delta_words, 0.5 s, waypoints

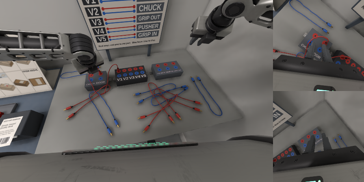R 274 232 417, 12 82 56, 98 0 -20, 24. L -231 342 350, -31 86 41, 79 0 61, 23. Base. Head -3 57. Camera 460, 0 84 54, 100 0 0

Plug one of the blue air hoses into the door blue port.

R down 1 L left 18 down 6 away 31 tipnear 16 ccw 24 tipright 19 B500500500 E500499
